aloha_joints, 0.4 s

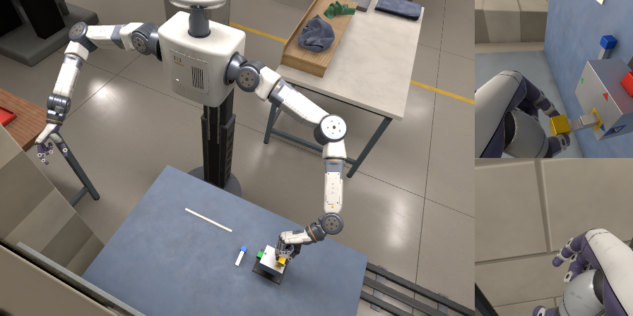R joints 3 76 -27 100 53 -12 71, 549 -403 198, 36 57 -74, 90 -43 11, 37, tips 14 11 124, 15 82 125, 6 43 74, -10 40 66, -21 39 60. L joints 22 78 -46 61 -23 58 18, 507 574 170, 72 0 -69, -2 100 -2, 9, tips 15 -28 124, 16 -60 125, 6 -45 63, -9 -42 57, -20 -38 54. Torso joints 910. Base. Camera 899 510 1224, -55 -20 -81, -43 90 6
[0.381, 1.356, -0.806, 1.072, -0.393, 1.010, 0.321, 0.10, 0.015, -0.028, 0.124, 0.016, -0.060, 0.125, 0.006, -0.045, 0.063, -0.009, -0.042, 0.057, -0.020, -0.038, 0.054, 0.048, 1.324, -0.475, 1.753, 0.916, -0.207, 1.241, 0.38, 0.014, 0.011, 0.124, 0.015, 0.082, 0.125, 0.006, 0.043, 0.074, -0.010, 0.040, 0.066, -0.021, 0.039, 0.060, 0.910, 0.000, 0.000, 0.000]

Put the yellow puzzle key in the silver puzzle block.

[0.383, 1.322, -0.812, 1.038, -0.414, 1.015, 0.297, 0.00, 0.021, -0.068, 0.106, 0.023, -0.025, 0.105, 0.006, -0.045, 0.063, -0.010, -0.042, 0.056, -0.020, -0.039, 0.055, 0.047, 1.325, -0.475, 1.753, 0.916, -0.207, 1.242, 0.39, 0.015, 0.011, 0.124, 0.015, 0.083, 0.125, 0.006, 0.044, 0.074, -0.010, 0.040, 0.066, -0.021, 0.039, 0.060, 0.910, 0.000, 0.000, 0.000]
